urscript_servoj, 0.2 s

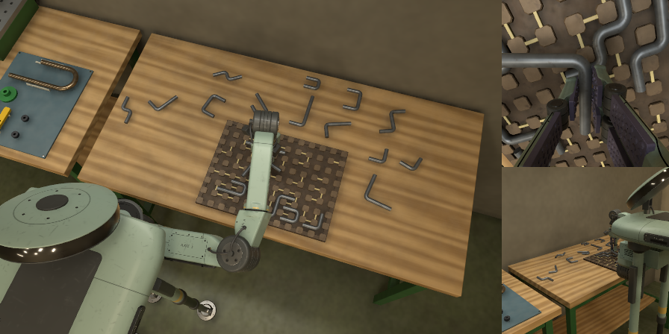R joints 94 106 -74 100 -70 102 -60, 588 -311 69, 0 0 -100, 94 -34 0, 13. Torso joints 579. Base. Camera 46 -476 1332, 36 15 -92, 30 -95 -3
servoj([1.6376, 1.8576, -1.2933, 1.7483, -1.2284, 1.7763, -1.0413])
rq_move(227)
set_torso([0.579])
set_base([0.000, 0.000, 0.0000])

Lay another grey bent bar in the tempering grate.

servoj([1.7011, 1.8367, -1.2782, 1.7429, -1.2546, 1.7987, -1.2683])
rq_move(254)
set_base([0.000, 0.000, -0.0001])
